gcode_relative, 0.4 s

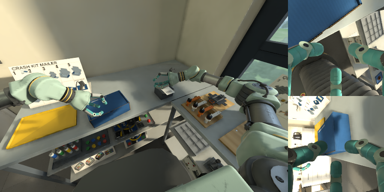R 609 -266 1026, 39 84 -38, -41 -21 -89, 30, tips 0 -23 147, 20 11 147, -19 11 147. L 499 92 1018, 19 -54 -82, 28 -77 57, 41, tips 0 28 147, 25 -14 146, -25 -15 146. Base. Head -17 42. Camera 106 -26 1407, 71 -22 -67, -30 -96 0

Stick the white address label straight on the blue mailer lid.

T1 G91 G1 X-11.8 Y-30.7 Z5.7 A2.6 B-7.2 C-13.2 S30.1
T2 G91 G1 X0.0 Y0.0 Z0.0 A0.0 B0.0 C0.0 S41.9
